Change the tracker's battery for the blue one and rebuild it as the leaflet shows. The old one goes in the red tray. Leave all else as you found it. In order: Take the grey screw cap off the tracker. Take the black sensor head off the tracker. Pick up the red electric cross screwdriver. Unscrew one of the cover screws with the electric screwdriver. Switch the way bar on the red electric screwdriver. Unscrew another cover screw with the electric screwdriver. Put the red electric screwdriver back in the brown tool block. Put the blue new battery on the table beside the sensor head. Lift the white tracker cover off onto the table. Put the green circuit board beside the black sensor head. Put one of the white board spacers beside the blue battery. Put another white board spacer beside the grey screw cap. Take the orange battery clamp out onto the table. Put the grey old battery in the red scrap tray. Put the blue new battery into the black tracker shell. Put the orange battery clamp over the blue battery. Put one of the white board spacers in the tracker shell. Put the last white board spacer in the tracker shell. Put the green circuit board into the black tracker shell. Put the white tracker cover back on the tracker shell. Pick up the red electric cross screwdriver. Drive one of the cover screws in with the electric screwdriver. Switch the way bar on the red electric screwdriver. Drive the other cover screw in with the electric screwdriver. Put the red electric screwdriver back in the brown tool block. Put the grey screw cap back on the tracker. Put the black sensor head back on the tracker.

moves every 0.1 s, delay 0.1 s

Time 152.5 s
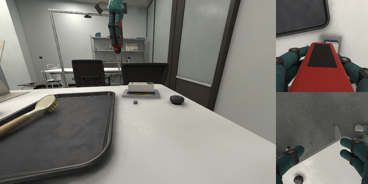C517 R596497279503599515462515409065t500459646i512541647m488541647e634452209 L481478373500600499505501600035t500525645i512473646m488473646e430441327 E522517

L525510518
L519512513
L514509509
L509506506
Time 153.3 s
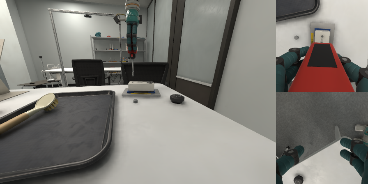C517 R596495279504599515462516409065t500459646i512541647m488541647e634451209 L494483381500600500505500600035t500525645i512473646m488473646e443443329 E522517

hold
L500500500
L500501501
L500503501
L500505500
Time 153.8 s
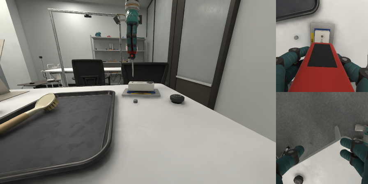C517 R596495279504599515462516409065t500458646i512541647m488541647e634451209 L493483382500600500505500600035t500525645i512473646m488473646e443443329 E522517

L499507500
L498507500
L499506500
L499504500
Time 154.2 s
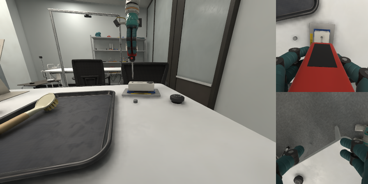C517 R596495279504599515462516409065t500459646i512541647m488541647e634451209 L493486382500600500505500600035t500525645i512473646m488473646e442445330 E522517

L500502500
L500500500
L500500500
hold
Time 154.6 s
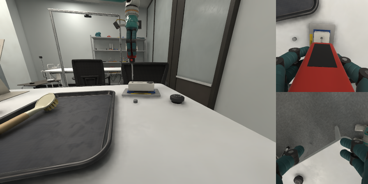C517 R596495279504599515462516409065t500459646i512541647m488541647e634451209 L493488382500600500505500600035t500525645i512473646m488473646e442445330 E522517

hold
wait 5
L500498500
hold
L500498500
